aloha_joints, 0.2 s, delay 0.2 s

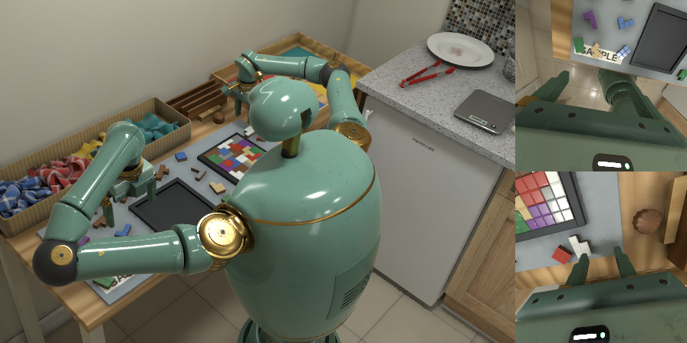R joints 109 52 -107 76 -112 95 -96, 588 -384 57, 0 0 -100, 100 2 0, 46. L joints 126 68 -83 134 164 -131 117, 351 270 235, 0 0 -100, 0 -100 0, 110. Torso joints 226. Base. Camera -439 812 1215, 46 -59 -67, -73 -67 9
[2.197, 1.194, -1.445, 2.346, 2.860, -2.279, 2.046, 1.00, 1.900, 0.904, -1.863, 1.329, -1.953, 1.653, -1.681, 0.42, 0.226, 0.000, 0.000, 0.000]

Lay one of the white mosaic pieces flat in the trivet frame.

[2.198, 1.194, -1.445, 2.347, 2.860, -2.279, 2.046, 1.00, 1.896, 0.938, -1.863, 1.408, -1.968, 1.639, -1.637, 0.35, 0.226, 0.000, 0.000, 0.000]
